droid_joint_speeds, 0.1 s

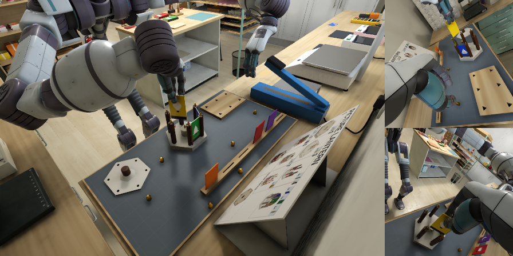R joints 97 34 -55 87 114 -100 -68, 692 -92 247, -7 8 -99, -57 82 11, 0, tips 21 48 152, 29 66 154, 5 65 154. L joints 121 61 -95 94 119 -61 -50, 739 287 204, 0 -1 -100, -27 96 0, 27, tips 22 -34 153, 30 -81 154, 6 -81 154. Torso joints 429. Base. Camera 1161 -437 610, -57 49 -66, 70 71 -7

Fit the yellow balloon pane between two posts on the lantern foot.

[-0.03, 0.00, 0.00, 0.00, -0.02, 0.01, -0.02, 1.00, 0.000, 0.000, 0.000, 0.000, 0.000, 0.000, 0.000, 0.000, 0.000, 0.00, 0.00, 0.00, 0.00, 0.00, 0.00, 0.00, 0.78, 0.000, 0.000, 0.000, 0.000, 0.000, 0.000, 0.000, 0.000, 0.000, 0.000, 0.000, 0.000, 0.00]
